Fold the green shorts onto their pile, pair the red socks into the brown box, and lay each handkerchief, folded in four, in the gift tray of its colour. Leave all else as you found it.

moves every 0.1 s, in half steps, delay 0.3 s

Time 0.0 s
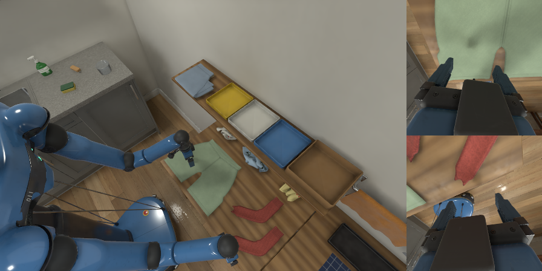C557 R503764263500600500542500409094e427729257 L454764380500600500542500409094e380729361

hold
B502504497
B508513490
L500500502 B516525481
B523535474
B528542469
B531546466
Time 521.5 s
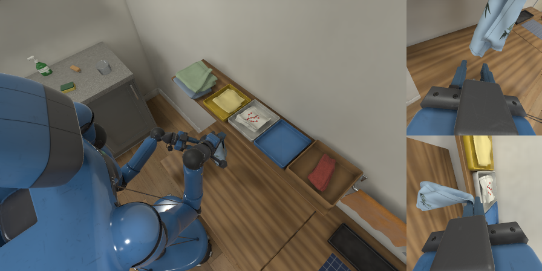C557 R504687369547551572541415533006e463731301 L473737384588547492490501400035e367738338

hold
hold
hold
hold
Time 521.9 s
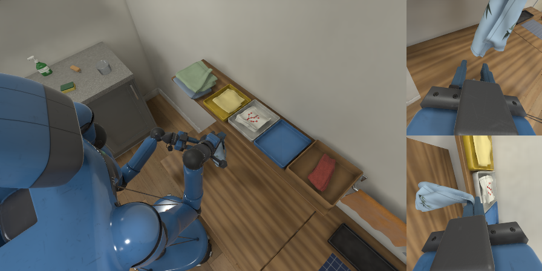C557 R503687369547551572541415533006e463731300 L473737384588547492490501400035e367738338

hold
hold
hold
hold
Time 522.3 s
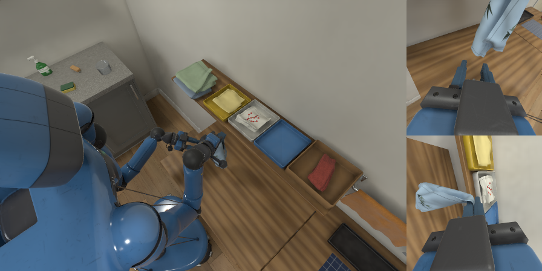C557 R503687369547551572541415533006e463731300 L473737384588547492490501400035e367738338

hold
hold
hold
hold
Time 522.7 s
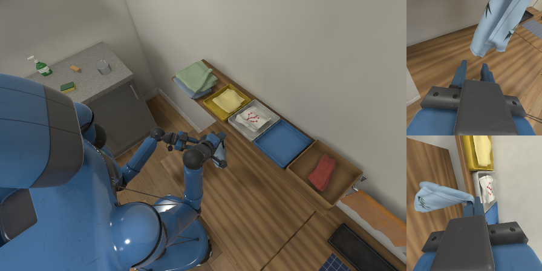C557 R503687369547551572541415533006e463731300 L473737384588547492490501400035e367738338

hold
hold
hold
hold
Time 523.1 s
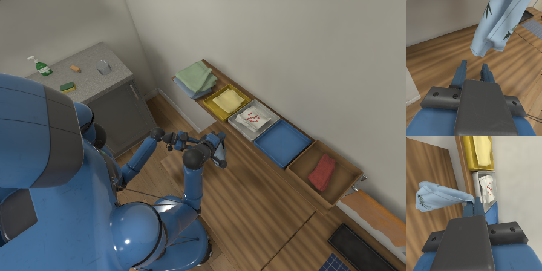C557 R503687369547551572541415533006e463731300 L473737384588547492490501400035e367738338

hold
hold
hold
hold
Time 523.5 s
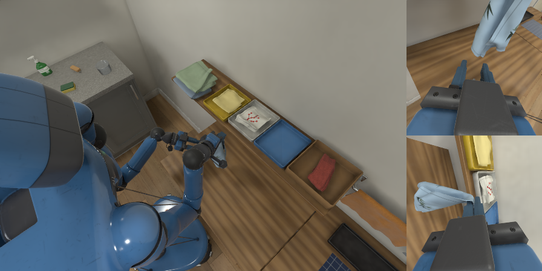C557 R503687369547551572541415533006e463731300 L473737384588547492490501400035e367738338

hold
hold
hold
hold
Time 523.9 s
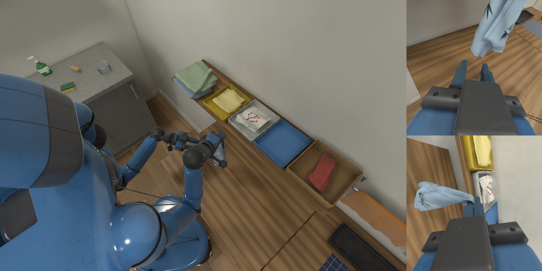C557 R503687369547551572541415533006e463731300 L473737384588547492490501400035e367738338

hold
hold
hold
hold
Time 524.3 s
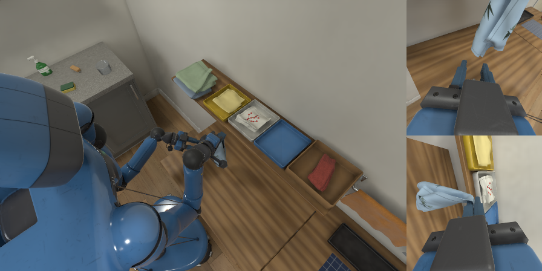C557 R503687369547551572541415533006e463731300 L473737384588547492490501400035e367738338

R500500500500496500500 L500498500500502498500
R498500500500492500500 L502498500498504498500
R498498500500488500500 L504498503498508498500
R500498502500482500500 L504496503499510496500
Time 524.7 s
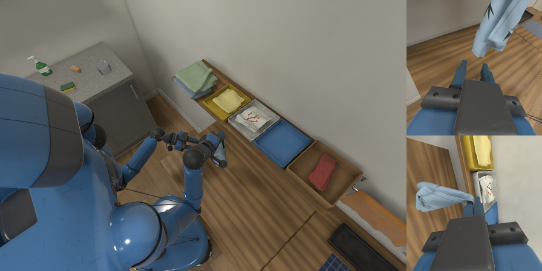C557 R503687369547551572541415533006e463731300 L473737384588546491490501401035e367738338

R500500502500478500500 L506496503499512494500
R498500502500478500500 L506496501497512492500
R498500502500478500500 L506494501497512492500
R498498502500478502500 L506494503497512494500
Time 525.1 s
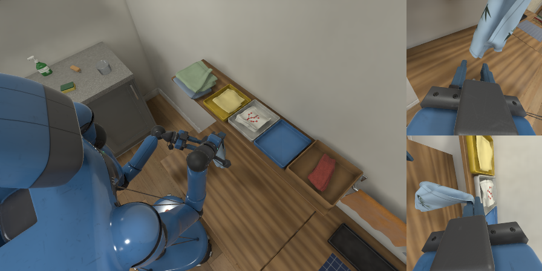C557 R503687369539551577537415538006e465731299 L474736385589544485484500401035e369739339

R496498501500478500500 L506494503497512494500
R496498501500476500500 L504494503497514494500
R498498502500476500500 L504494503499514494500
R498498502500478500500 L506494503499512492500
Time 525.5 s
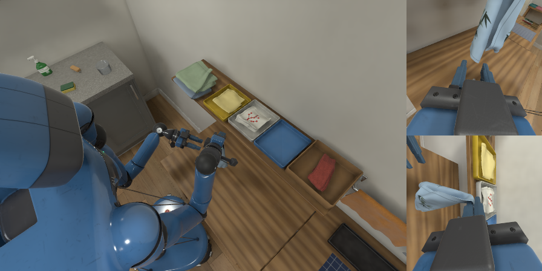C557 R503687370525551582530415544006e470731298 L475735385589538476475499403035e372739342

R498500502500478500500 L506494503497512492500
R496500501500476500500 L504494503497512494500
R496500499500476500500 L504494503497512494500
R498498500500478500500 L504496501497512494500
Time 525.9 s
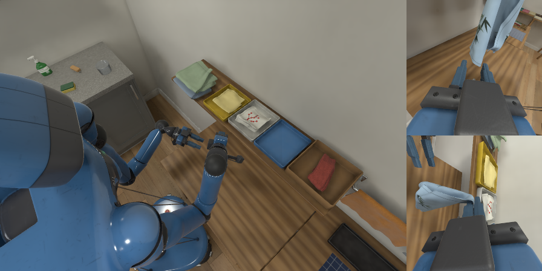C557 R502686370511551585522415548006e474730297 L476734386588533467465499406035e376740346

R498498500500480500500 L506494503499512494500
R496500499500482500500 L504494503499512494497
R498500500500486500500 L502496502499508496507
R498500500500490502500 L502498502499504496500
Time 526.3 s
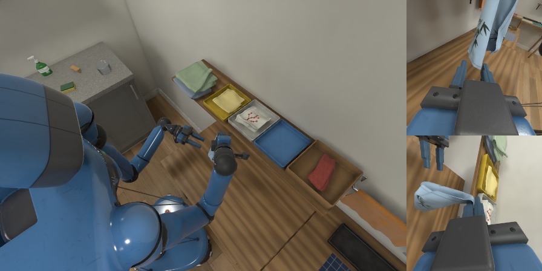C557 R501686370496551586513415551006e478728296 L477733386586528458456499410035e379740350

R498498500
L500498500500502500500
hold
hold
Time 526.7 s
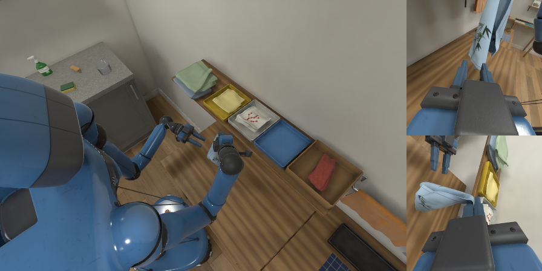C557 R501686370487551585509415552006e481727296 L478733387585524453452500412032e381740353

hold
hold
hold
hold
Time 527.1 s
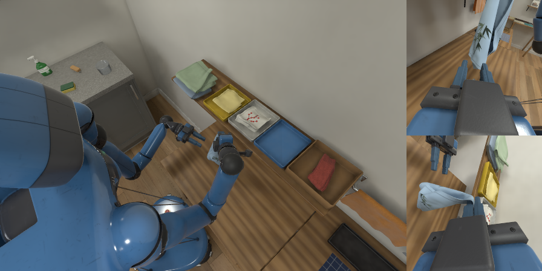C557 R501686370487551585509415552006e481727296 L478732387584524452451500413032e382740353

hold
hold
hold
hold
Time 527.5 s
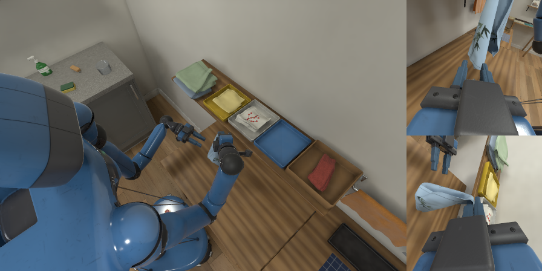C557 R501686370487551585509415552006e481727296 L478732387584524452451500413032e382740353

hold
hold
hold
hold
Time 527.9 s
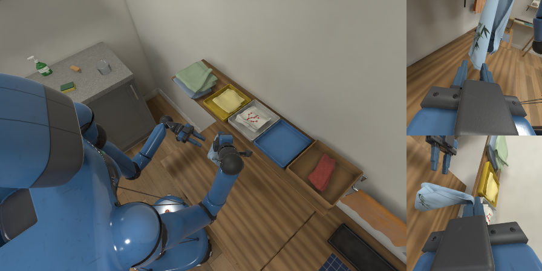C557 R501686370487551585509415552006e481727296 L478732387585524452451500413032e382740353

hold
hold
hold
hold
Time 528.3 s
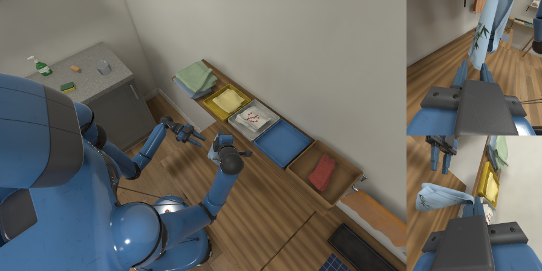C557 R501686370487551585509415552006e481727296 L478732387585524452451500413032e382740353

hold
hold
hold
hold
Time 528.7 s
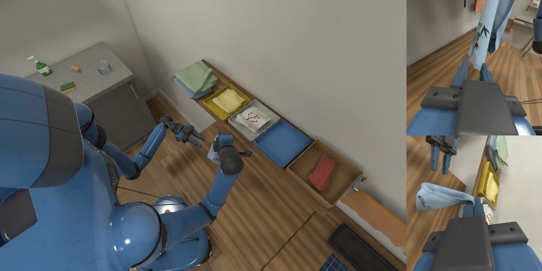C557 R501686370487551585509415552006e481727296 L478732387585524452451500413032e382740353

hold
hold
hold
hold
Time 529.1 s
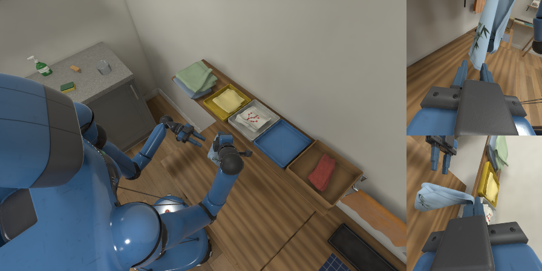C557 R501686370487551585509415552006e481727296 L478732387585524452451500413032e382740353

hold
hold
hold
hold
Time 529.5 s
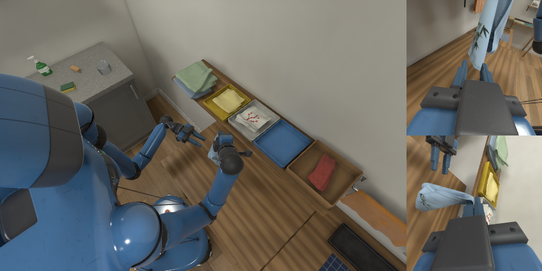C557 R501686370487551585509415552006e481727296 L478732387585524452451500413032e382740353

hold
hold
hold
hold
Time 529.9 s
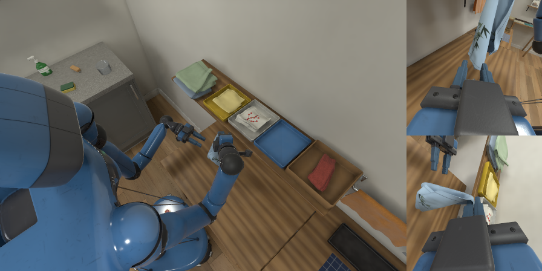C557 R501686370487551585509415552006e481727296 L478732387585524452451500413032e382740353

hold
hold
hold
hold
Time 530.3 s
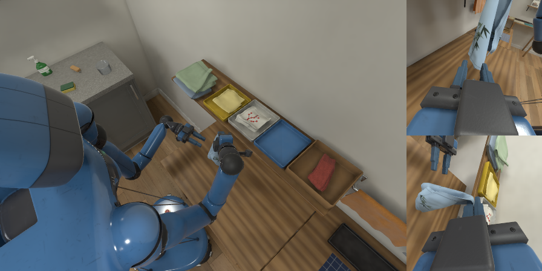C557 R501686370487551585509415552006e481727296 L478732387585524452451500413032e382740353

hold
hold
hold
hold
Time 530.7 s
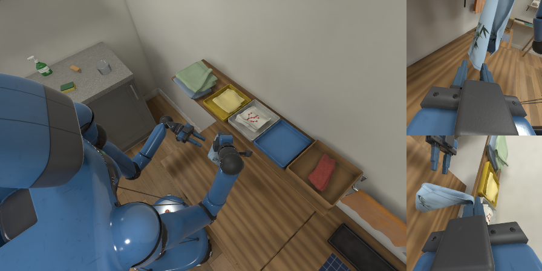C557 R501686370487551585509415552006e481727296 L478732387585524452451500413032e382740353

hold
hold
hold
hold
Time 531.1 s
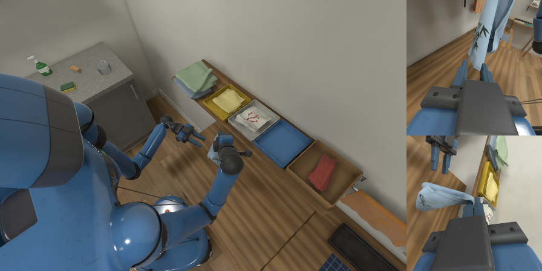C557 R501686370487551585509415552006e481727296 L478732387585524452451500413032e382740353

hold
hold
hold
hold
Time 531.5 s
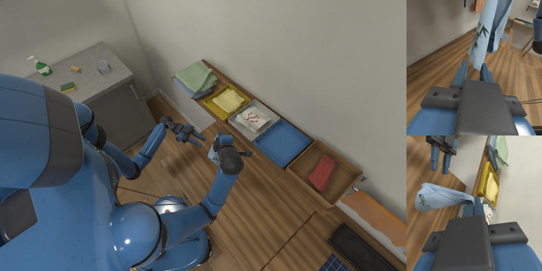C557 R501686370487551585509415552006e481727296 L478732387585524452451500413032e382740353

hold
hold
hold
hold
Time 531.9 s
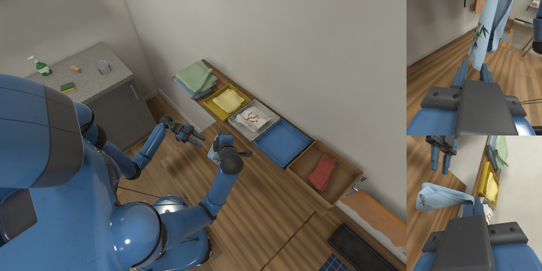C557 R501686370487551585509415552006e481727296 L478732387585524452451500413032e382740353

hold
hold
hold
hold
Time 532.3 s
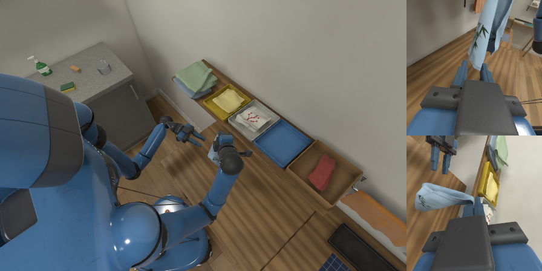C557 R501686370487551585509415552006e481727296 L478732387585524452451500413032e382740353

hold
hold
hold
hold
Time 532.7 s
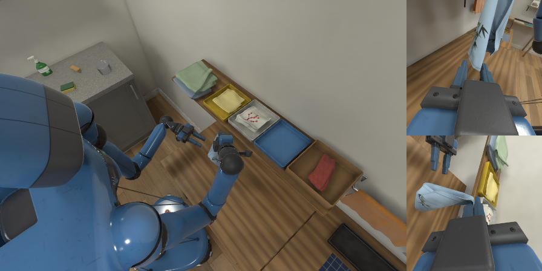C557 R501686370487551585509415552006e481727296 L478732387585524452451500413032e382740353

hold
hold
hold
hold
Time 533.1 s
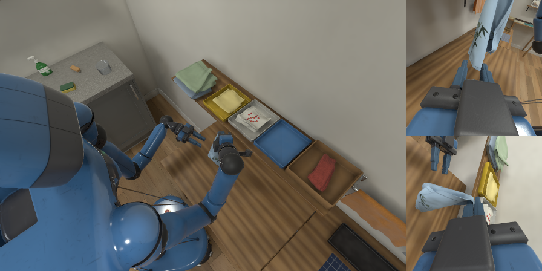C557 R501686370487551585509415552006e481727296 L478732387585524452451500413032e382740353

hold
hold
hold
hold
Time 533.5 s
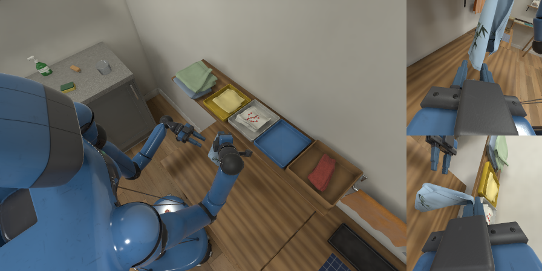C557 R501686370487551585509415552006e481727296 L478732387585524452451500413032e382740353

hold
hold
hold
L499500492
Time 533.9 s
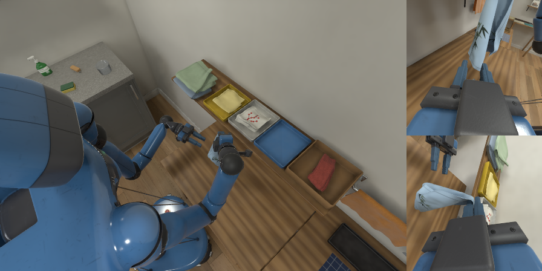C557 R501686370487551585509415552006e481727296 L478732387585524452451500413032e382740353

L500498484500498498500
L501496476499498496500
L502496468497498496500
L503494462497496496500
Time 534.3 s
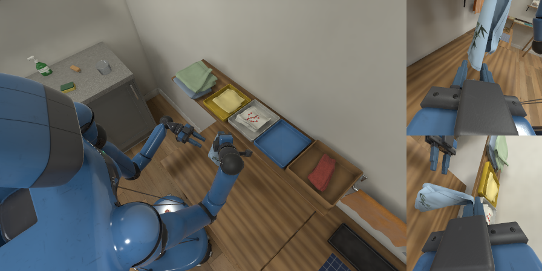C557 R501686370487551585509415552006e481727296 L478732386585524453451500413032e381740353

L503494460499496496500
L503494460499498496500
L505494464499498496503
L503496474498498498500
